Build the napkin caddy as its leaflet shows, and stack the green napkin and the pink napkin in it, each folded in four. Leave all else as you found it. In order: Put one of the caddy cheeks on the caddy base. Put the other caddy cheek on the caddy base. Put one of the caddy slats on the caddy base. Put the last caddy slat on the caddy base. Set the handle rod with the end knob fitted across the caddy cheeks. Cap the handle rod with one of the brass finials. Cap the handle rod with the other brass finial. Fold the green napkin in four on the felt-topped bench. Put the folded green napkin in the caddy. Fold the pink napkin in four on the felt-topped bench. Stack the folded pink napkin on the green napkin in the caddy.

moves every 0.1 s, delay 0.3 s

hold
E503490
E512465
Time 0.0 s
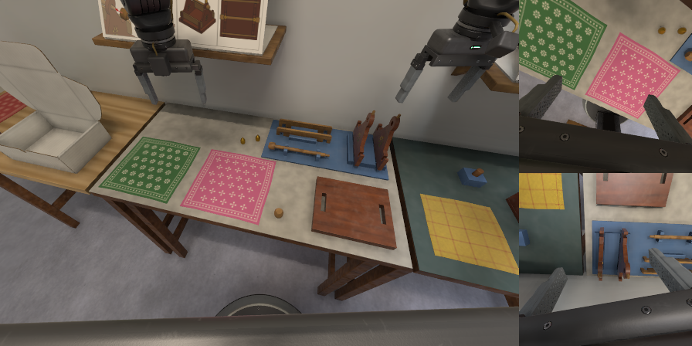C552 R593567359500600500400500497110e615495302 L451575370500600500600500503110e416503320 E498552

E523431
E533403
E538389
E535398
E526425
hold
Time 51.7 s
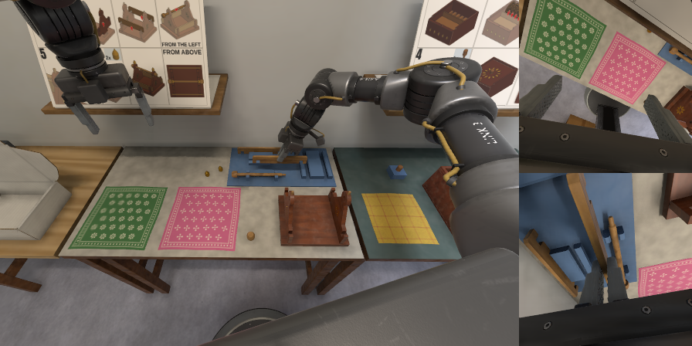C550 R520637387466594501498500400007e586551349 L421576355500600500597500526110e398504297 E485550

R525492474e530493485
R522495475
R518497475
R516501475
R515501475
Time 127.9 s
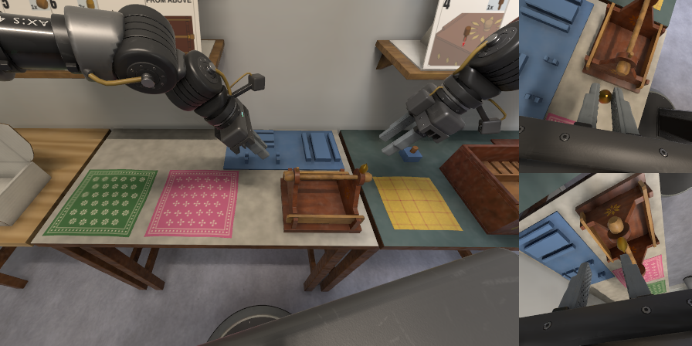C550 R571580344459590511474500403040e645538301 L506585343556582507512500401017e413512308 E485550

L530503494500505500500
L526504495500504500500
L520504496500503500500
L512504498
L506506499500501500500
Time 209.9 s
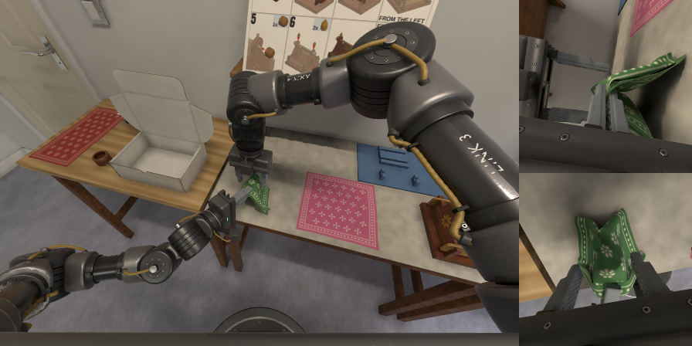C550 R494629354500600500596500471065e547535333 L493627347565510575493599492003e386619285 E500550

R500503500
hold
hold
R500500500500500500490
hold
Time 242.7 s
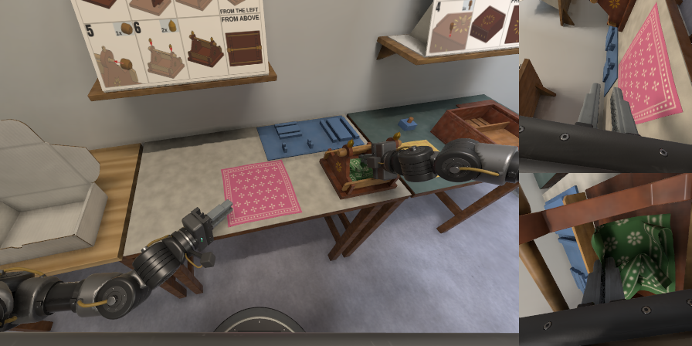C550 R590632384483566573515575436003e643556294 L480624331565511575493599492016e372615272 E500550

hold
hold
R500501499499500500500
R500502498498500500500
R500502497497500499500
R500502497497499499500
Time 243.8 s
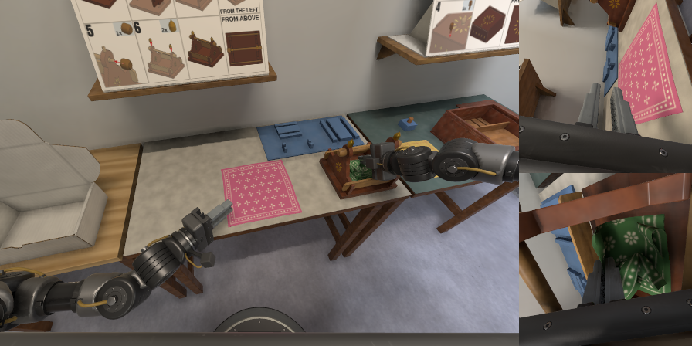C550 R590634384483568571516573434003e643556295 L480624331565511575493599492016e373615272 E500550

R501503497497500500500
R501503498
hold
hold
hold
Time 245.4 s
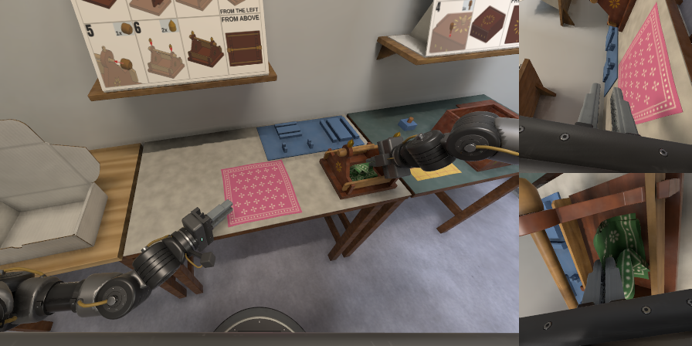C550 R592627374487582556519558421003e643547294 L480624332565510575493599492016e373615272 E500550

R503484490489500498500
R503481490489500498500
R503478489489500497500
R503474488489500497500
R502471486489500497500
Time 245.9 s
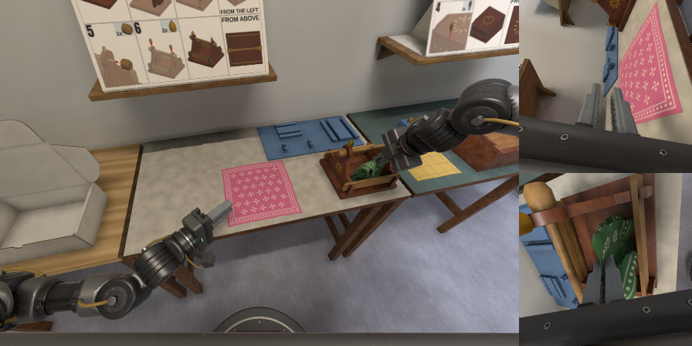C550 R593620369490591541521542412003e640538298 L480624332565510575493599492016e373615272 E500550

R503473484489500497500
R503481481489500497500e491479503
R505492475489500497500e494482500
R506500471489500498500e498487497
R507508474491500498500e501495497
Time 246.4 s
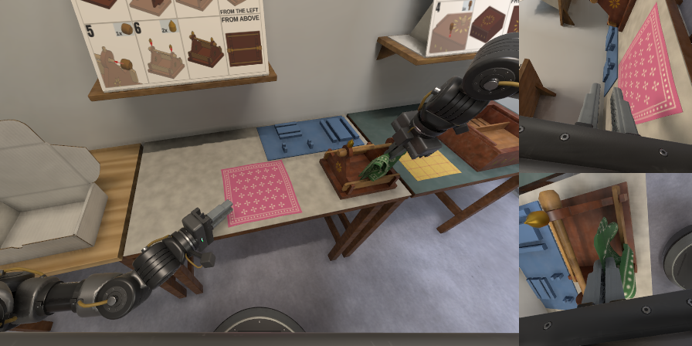C550 R595606361495597522522523405003e636527300 L480624332565510575493599492016e373615272 E500550

R506513481493500499500e502503499
R504519489496500499500e500508503
R502521494497500499500e500509504
R501518496498500499500
R500512497
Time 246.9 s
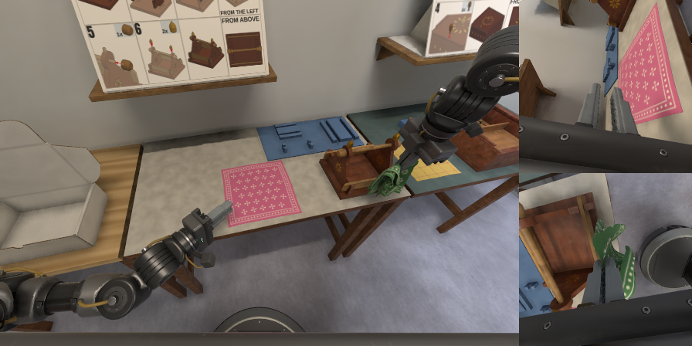C550 R598609350498600508523508403003e636525299 L480625332565511575493599492016e373615272 E500550

R500506499499500500500
hold
hold
hold
hold
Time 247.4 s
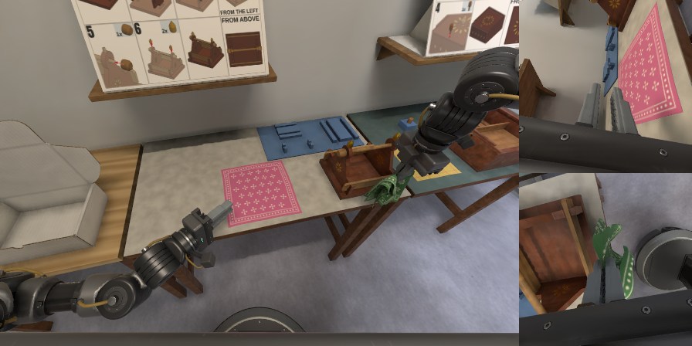C550 R598616348499600505523505403003e635528300 L480625332565511575493599492016e373615272 E500550

hold
hold
hold
hold
hold
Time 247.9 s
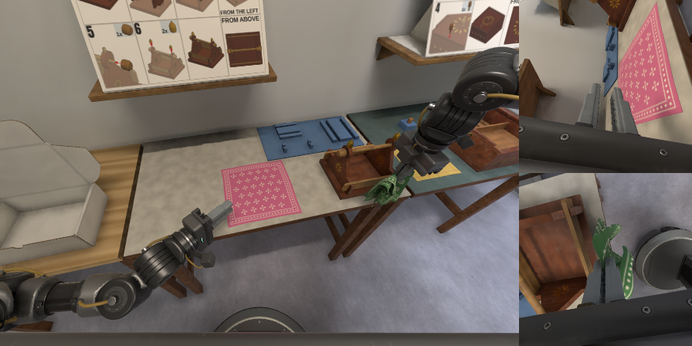C550 R598616349499600505523505403003e635528301 L480625332565511575493599492016e373615272 E500550

hold
hold
hold
hold
hold
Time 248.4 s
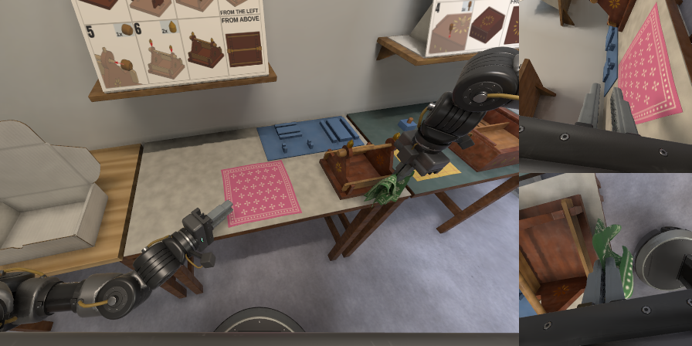C550 R598616349499600505523505403003e635528300 L480625331565511575493599492016e373615272 E500550

hold
hold
R498502504501500500500
R497505508
R496508515502500501500
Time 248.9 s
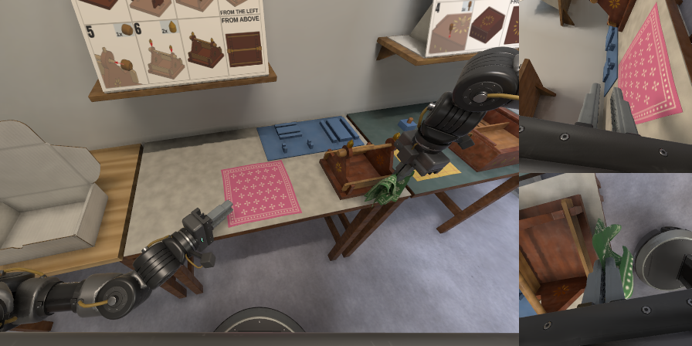C550 R598616349499600505523505403003e635528300 L480625331565511575493599492016e373615272 E500550

R495511520503500501500
R495510521504500501500
R495509519505500501500
R496508516507500501500
R496508515508500502500
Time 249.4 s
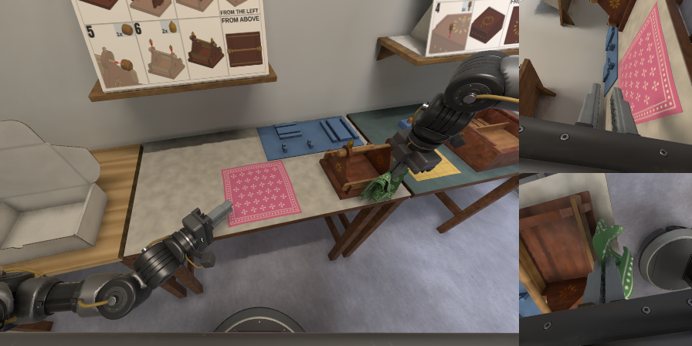C550 R596619355498600508523508403003e632530304 L480625331565511575493599492016e373615272 E500550

R496507515508500502500
R497506516508500502500
R497506514508500502500
R498506511508500502500
R498506508507500502500
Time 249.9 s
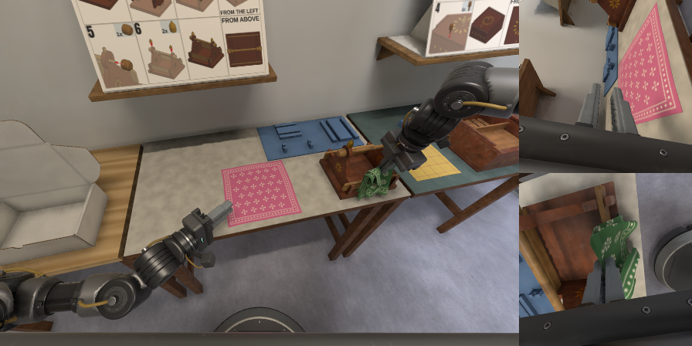C550 R594623363496598519522520405003e633534305 L480625332565511575493599492016e372615272 E500550

R498506506506500501500e505505496
R499506506506500501500e504503496
R499505506507500501500
R498506505507500502500
R498506504506500502500
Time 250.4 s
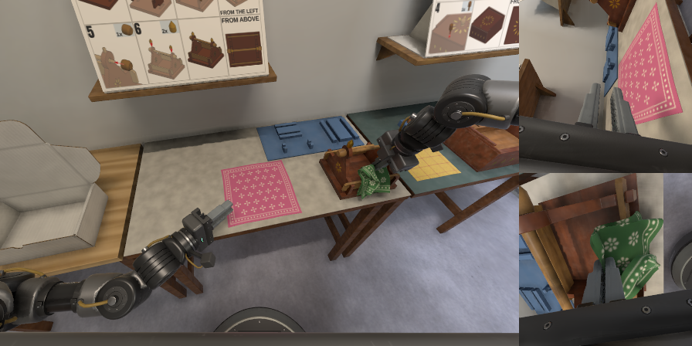C550 R593627368493595531522531408003e635538303 L480625332565511575493599492016e372616272 E500550

R499507504506500502500
R499506505506500501500
R498506505507500501500
R497507505507500502500
R498507505506500502500
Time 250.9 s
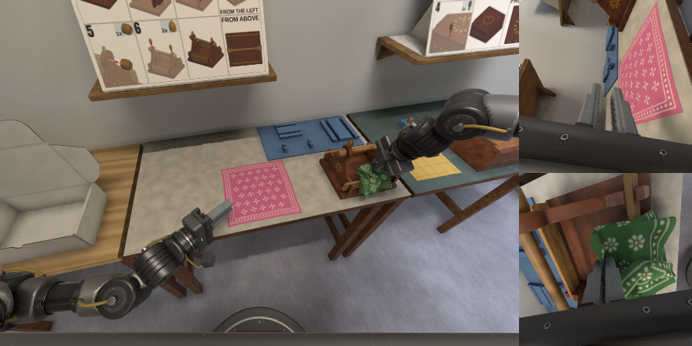C550 R593629370491591540521541411003e637540301 L480624332565511575493599492016e372615272 E500550

R500506505506500502500
R499505505506500501500
R499505504505500501500
R499504504504500501500
R500505505505500501500
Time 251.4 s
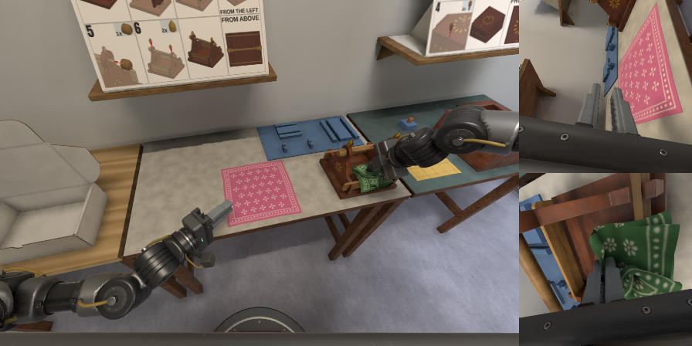C550 R592633373488586550519552417003e640546299 L480624331565511575493599492016e372615272 E500550

R500505505505500501500
R500506504505500501500
R499505505505500501500
R498506504504500501500
R498505504504500501500
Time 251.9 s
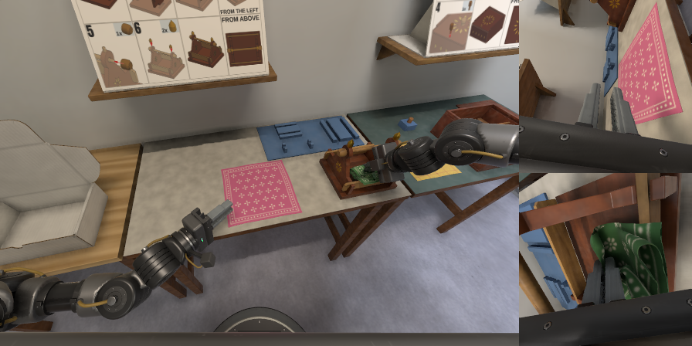C550 R592635375487582556519558420003e641549298 L480624331565511575493599492016e373615272 E500550

R499505503504500501500
hold
hold
hold
hold
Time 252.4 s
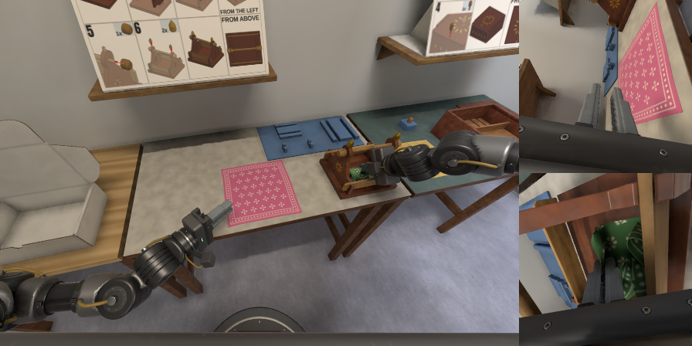C550 R591638377486577562518564425003e642552297 L480624331565511575493599492016e373615272 E500550

R499499502501500501500
R499498504502500501500
R499497506503500501500
R499496506503500501500
R498496506503500501500
R498496506504500501500
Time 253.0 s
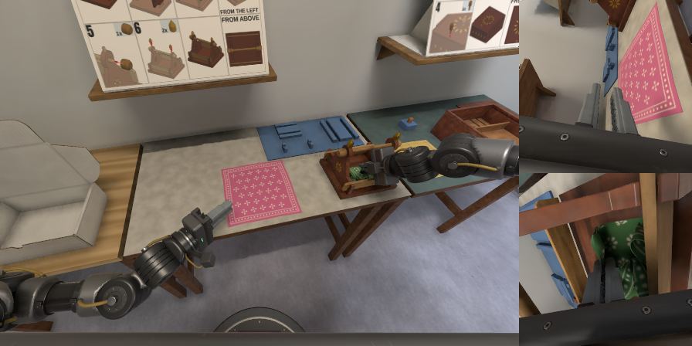C550 R591637379485575564517566427003e642553296 L480624331565511575493599492016e372615272 E500550

R498496506
R499496505503500500500
hold
hold
R500500500
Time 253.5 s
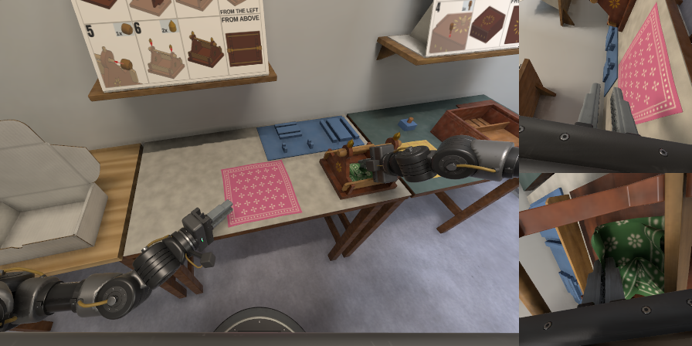C550 R590636382484572568516570430003e642554297 L480624331565511575493599492016e372615272 E500550

hold
hold
R500500500500500500509
hold
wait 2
R500500500500500500510
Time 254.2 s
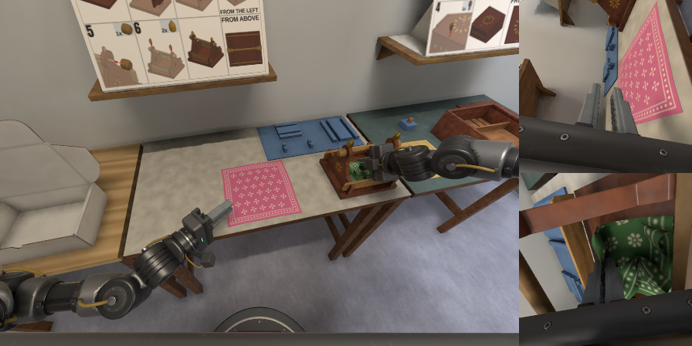C550 R590635382484571569516570431009e642554296 L480624331565511575493599492016e373615272 E500550

hold
hold
hold
R500499500500500500508
hold
hold
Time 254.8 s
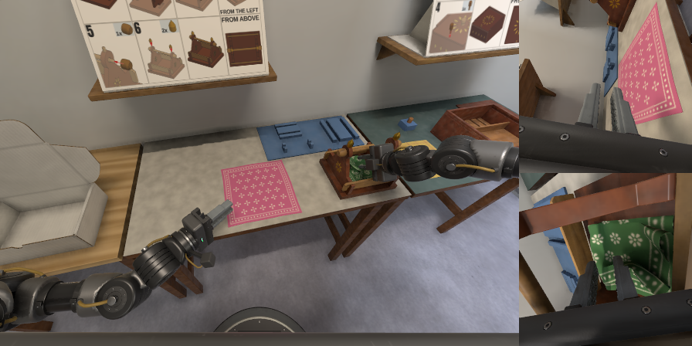C550 R590635382484571569516570431022e642554296 L480624331565511575493599492016e373615272 E500550

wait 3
R500499498
R501497496
R502494494
R502491491
R502488489e506492491
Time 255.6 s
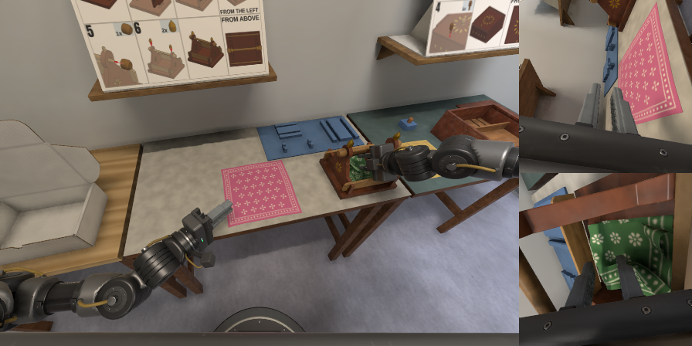C550 R590635381484571569516570431030e642554296 L480624331565511575493599492016e373615272 E500550

R501487488e507491491
R502487488e507492490
R502488488e507495489
R503487489e507494489
R503488488e507495489
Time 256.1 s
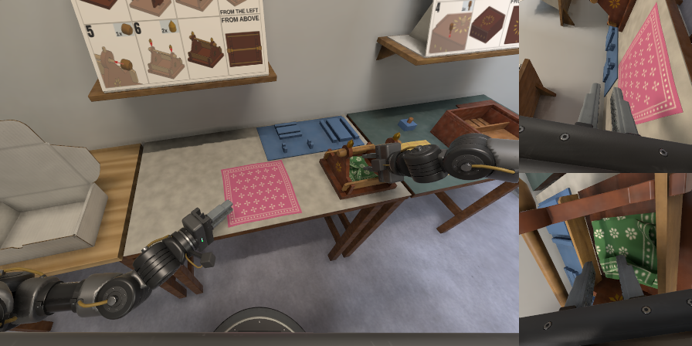C550 R591630377484571569516571431030e645551292 L480624332565510575493599492016e373615272 E500550

R503489489e506495489
R502492491e505497492
R501494495e503497496
hold
hold
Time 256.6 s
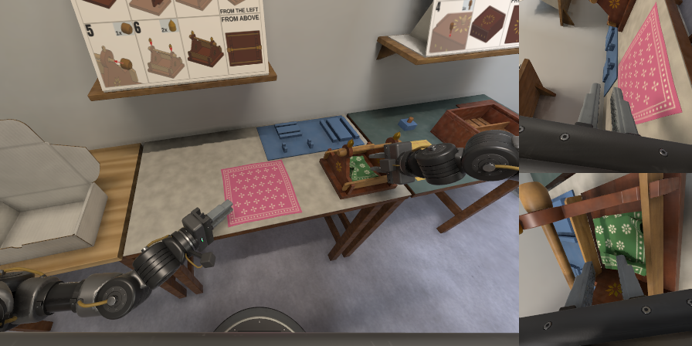C550 R593624371484571569516571431030e648549287 L480624331565511575493599492016e373615272 E500550

hold
R501496497 L500500501498500500500
R502491492499500500500 L500501502496499500505
R503485485498500500500 L499501504494498500500
R503480481497500499500 L499502505491498499504
R499479478496500499500 L498504508487497499500
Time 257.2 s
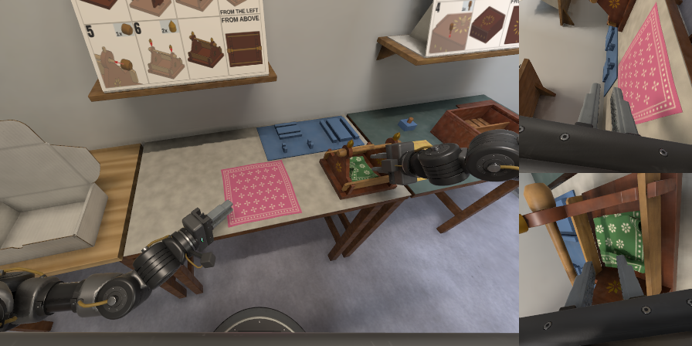C550 R593622369484571569516570431030e650548284 L480625332565512575493599490016e373615273 E500550

R492482478494500499505 L497506510483496499500
R477490480491500498500 L497506511482496499500
R463497483488500497503e474473542 L497505512481496499504
R452502485486500496500e461467556 L497505512481496499500
R447504486486500496500e450468561 L497505512481496499506
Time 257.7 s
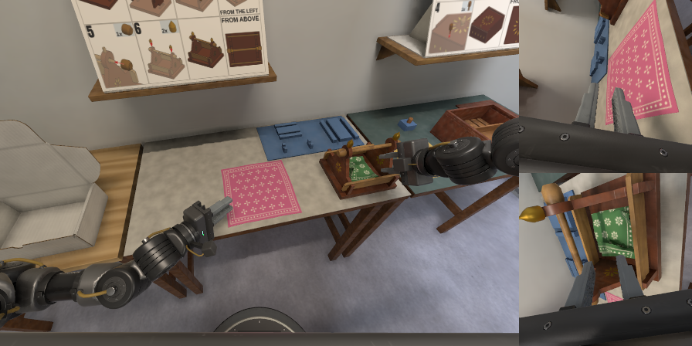C550 R592614360485576563517565426034e650542282 L479626336561526575496595470020e372611280 E500550

R446507487486500496500e444474559 L497504511481496499500
R447509491486500497500e442480553 L498503510481496499500
R450515499486500498500e441490547 L497503510481496499500
R452519507486500498504 L497504509480496499504
R453522512486499498500 L497505508480496499500
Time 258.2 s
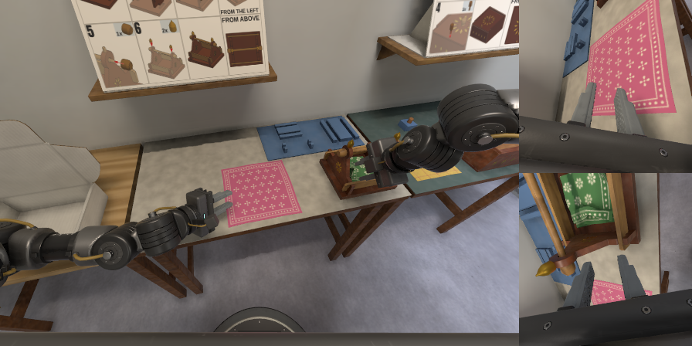C550 R571615353489588547520548415033e633530304 L479628341558546568500583444026e371597293 E500550

R452523514487499498500 L497505508480496500500
R453523516487499498497 L497505507480497500500e514459524
R454522518487500499500 L497504508480496500503e513465520
R460520517489500499500 L496505508480496499500e511472514
R466520514491500499500 L496505508481496499500
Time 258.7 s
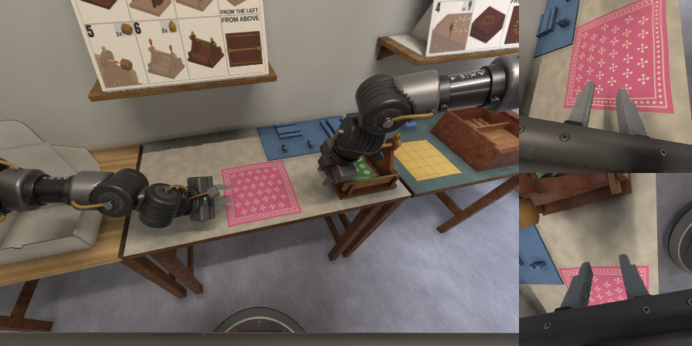C550 R546624356493597525522526406037e604530325 L477630345554564555507561421030e374572311 E500550

R474522511492500499500 L497506508483496499500
R482524509494500500500 L499508508485497500500
R489525507496500500500 L500512508487497500500
R493525506496500500500 L501514507488497499504
R495521505 L502516507488497499500
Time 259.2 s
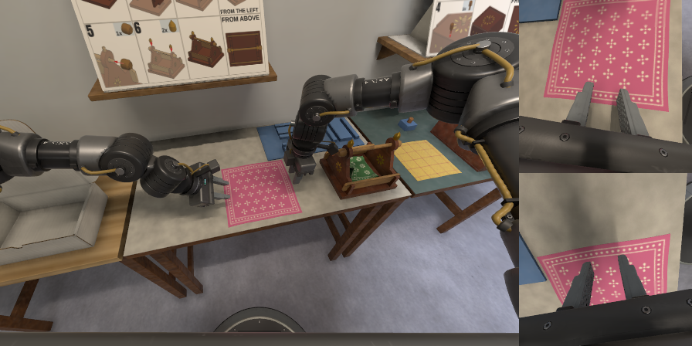C550 R526636364496600504522505403034e576541335 L475633350552579534515531406033e380559318 E500550

R496515504498501500500 L501517508489498499500
R498507503 L501516508489498499497
L500515507490498500500
L501511505492498500500
L501507504495499500500
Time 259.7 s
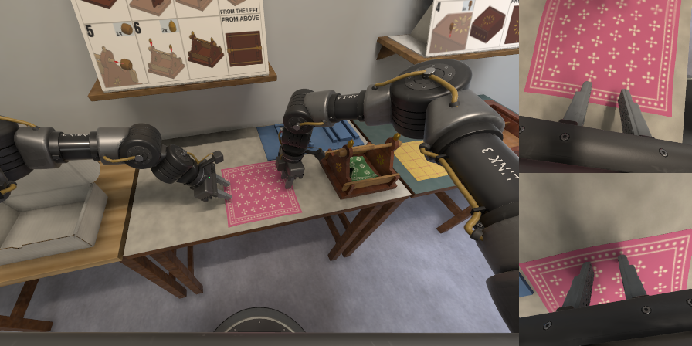C550 R523646367496600499522500402034e570548335 L475641354552583519519510402037e385562321 E500550

L500503503497499500500
hold
hold
hold
hold
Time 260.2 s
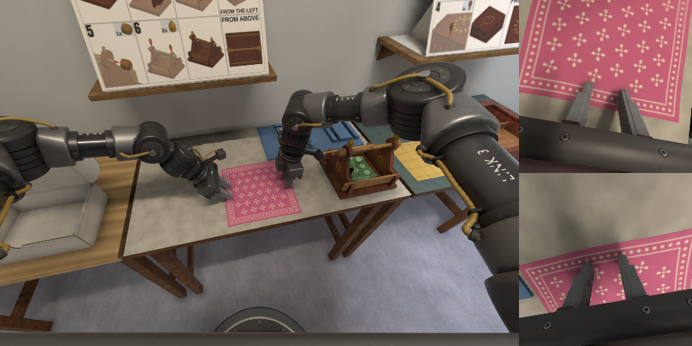C550 R523646367495600499522500402034e570548336 L475645357552585511521499402034e388564323 E500550

hold
R500502499 L502501500
R500504498e500500501 L503503500
R501505498 L503505500
R501504499 L503505501
R500504499 L502505500
R500503499 L501504500
hold
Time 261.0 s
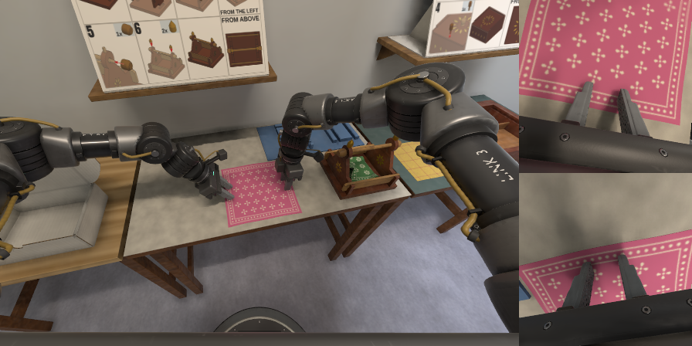C550 R523648367495600499522500402034e570549336 L476646357552585511521500402034e389565323 E500550

hold
R500503499499500501495 L500503500500500500495
hold
R500503499500500500500
hold
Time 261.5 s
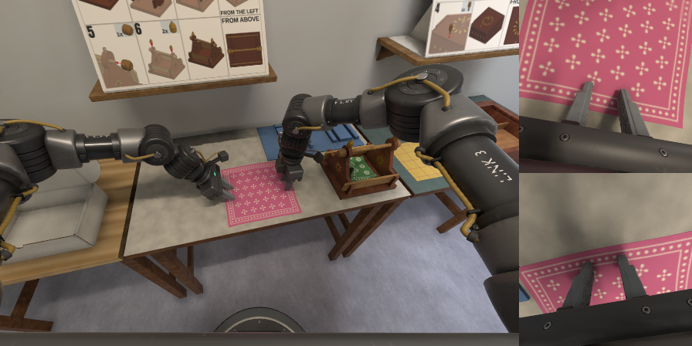C550 R523648367496600499522500402034e570549336 L477647357552585511521500402034e389565323 E500550

hold
hold
R500503500499500501497 L499503501500500500496
hold
R500503500500500500500
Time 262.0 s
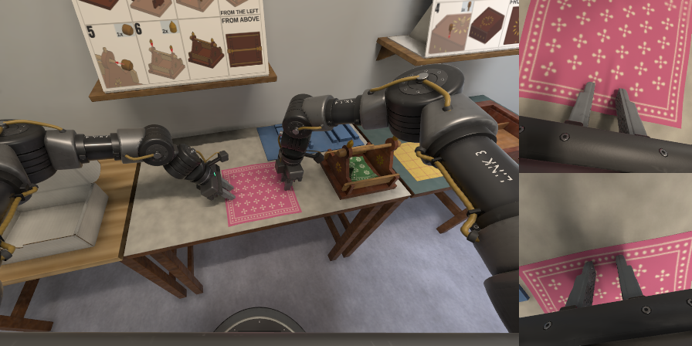C550 R523648367496600499522500402029e570549336 L477647357552585511521500402030e389566323 E500550

hold
R500503500500500500495 L499503500500500501496
hold
hold
hold
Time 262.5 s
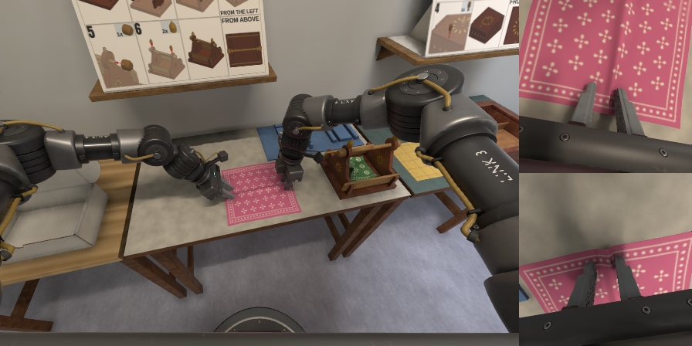C550 R523648367495600499522500402022e570549336 L477647357552584512521500402023e389566323 E500550

R500503501500500500496 L499503500499500500496
hold
hold
hold
R500503501500500500495 L499503500500500501495
hold
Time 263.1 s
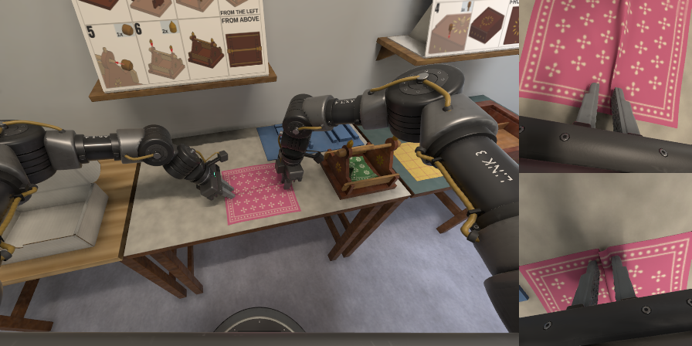C550 R523648367495600499522500402018e570549336 L477647357552584511521500402019e389566323 E500550

hold
hold
R500503500500500500496 L499503501499500500497
hold
hold
L499503500500500501500
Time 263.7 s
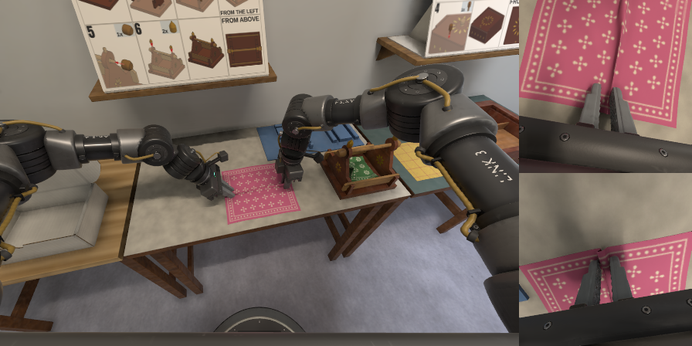C550 R523648367495600499522500402011e570549336 L477647357552585512521500402012e389566323 E500550

R500503501499500501497 L499503500500500501497
R500503500499500501506
R500503500500500500515
hold
R500503501500500500490
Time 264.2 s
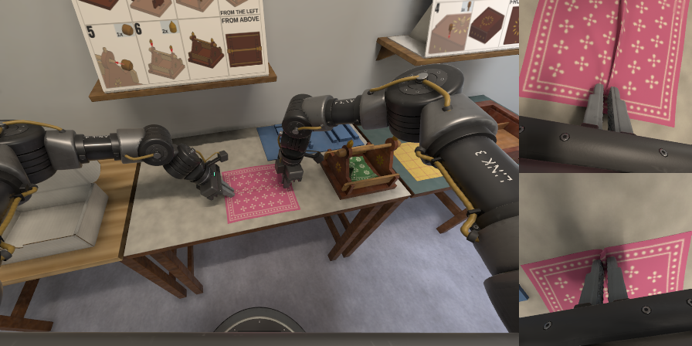C550 R523648367495600499522500402007e570549336 L477647357552585511521500402008e389566323 E500550

R500503500499500500490
R500503500499500500490 L499503501500500501497
R500503500500500500493
hold
hold
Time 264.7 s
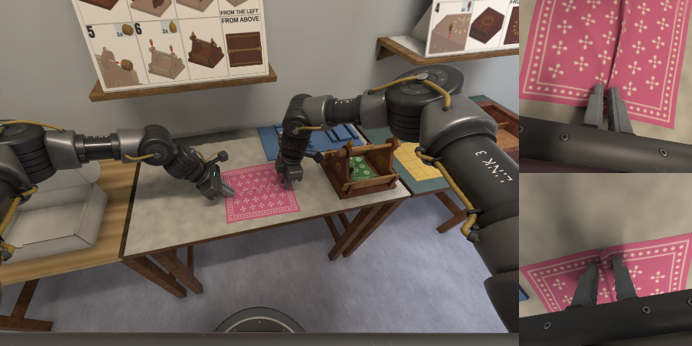C550 R523648367495600499522500402012e570549336 L477647357552585511521500402008e389566323 E500550

L500503500
hold
L500503500500500500490
hold
hold
hold
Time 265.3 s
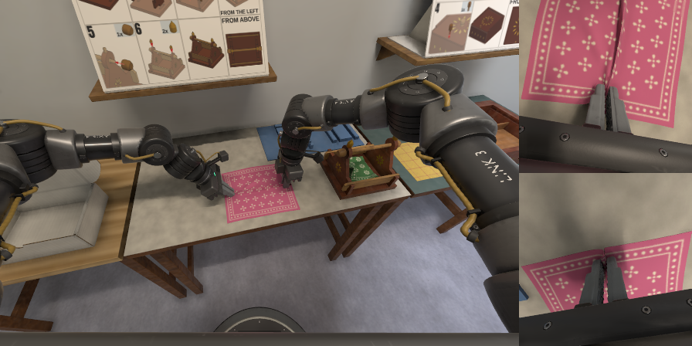C550 R523648367495600499522500402007e570549336 L477647357552585511521500402005e389566324 E500550

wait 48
R501502501 L499501500
R501501501 L499500500
hold
hold
hold
hold
hold
R501497501 L500496500
R501493501 L500492500
R501488501 L500488500
